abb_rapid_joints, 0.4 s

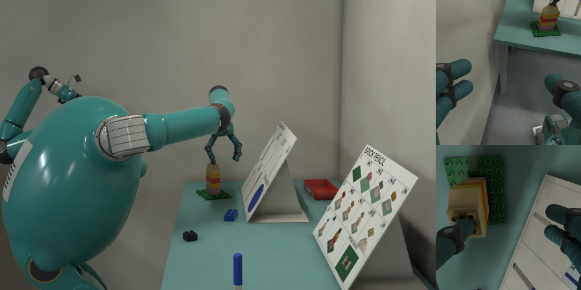R joints 122 8 -64 56 82 -98 73, 515 166 134, 8 0 -100, 100 0 8, 70, tips 0 -43 144, 12 44 146, -12 44 147. L joints -35 21 129 135 -35 96 -108, 87 409 304, 80 -15 -58, -18 -98 0, 72, tips 0 45 145, 12 -44 147, -12 -44 147. Torso joints 380. Base. Camera -225 -1792 548, 34 93 -17, 94 -34 -1
T_ROB_R: MoveAbsJ [122.4,8.3,-64.3,56.0,81.8,-97.8,72.8], vmax, fine, tool0;
T_ROB_R: g_MoveTo 70.1;
T_ROB_R: Set_thumb [0.0,-43.0,144.4];
T_ROB_R: Set_index [11.5,43.9,146.4];
T_ROB_R: Set_middle [-11.5,44.4,146.8];
T_ROB_L: MoveAbsJ [-35.4,21.5,128.8,135.3,-35.3,96.1,-107.6], vmax, fine, tool0;
T_ROB_L: g_MoveTo 71.5;
T_ROB_L: Set_thumb [0.0,45.0,145.5];
T_ROB_L: Set_index [11.5,-43.6,146.6];
T_ROB_L: Set_middle [-11.5,-43.7,146.5];
Set_torso [379.6];
Set_base [0.0,0.0,0.0];

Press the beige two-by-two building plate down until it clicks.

T_ROB_R: MoveAbsJ [124.6,9.1,-65.9,56.9,83.3,-97.4,73.8], vmax, fine, tool0;
T_ROB_R: g_MoveTo 73.8;
T_ROB_R: Set_thumb [0.0,-47.0,146.4];
T_ROB_R: Set_index [11.5,44.4,147.0];
T_ROB_R: Set_middle [-11.5,44.3,146.9];
T_ROB_L: MoveAbsJ [-35.6,21.6,129.0,135.1,-35.1,96.0,-107.5], vmax, fine, tool0;
T_ROB_L: g_MoveTo 72.0;
T_ROB_L: Set_thumb [0.0,45.0,145.4];
T_ROB_L: Set_index [11.5,-43.9,146.6];
T_ROB_L: Set_middle [-11.5,-44.0,146.5];
Set_torso [378.2];
Set_base [0.1,0.1,0.0];
